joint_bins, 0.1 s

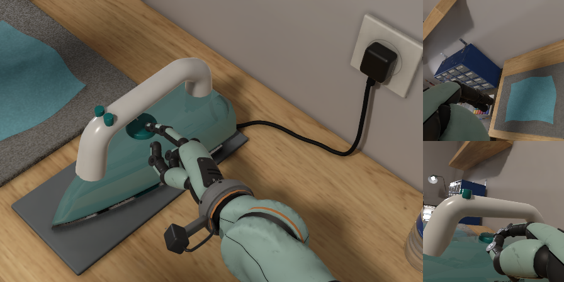R joints 30 54 -32 92 72 -14 30, 593 -222 66, 34 65 -68, 91 -3 42, 0, tips 28 66 79, 24 95 101, 4 33 54. L joints 110 49 -67 97 110 -109 107, 539 55 353, 0 0 -100, -100 0 0, 81, tips 13 10 103, 18 -89 104, 3 -90 105. Torso joints 230. Camera 124 -258 692, 64 -5 -77, -2 -100 5

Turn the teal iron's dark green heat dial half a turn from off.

126 125 132 130 122 124 132 0 128 128 128 128 126 128 128 128 128 128 128 128 128 128 128 128 255 128 128 128 128 128 128 128 128 128 128
